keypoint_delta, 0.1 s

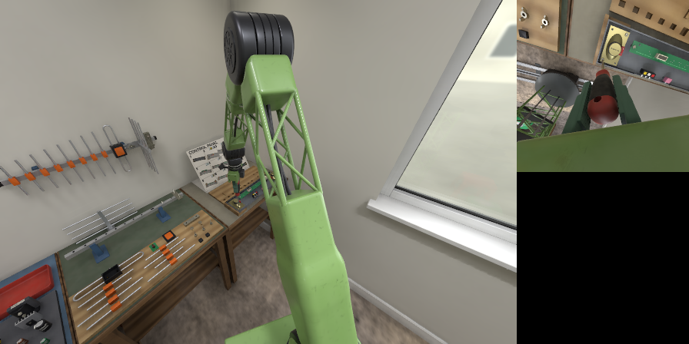R -115 600 712, 0 100 0, 14 0 99, 32. Base. Camera 760, 0 56 83, 100 0 0

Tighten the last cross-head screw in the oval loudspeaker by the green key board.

R500502500504500531496501468
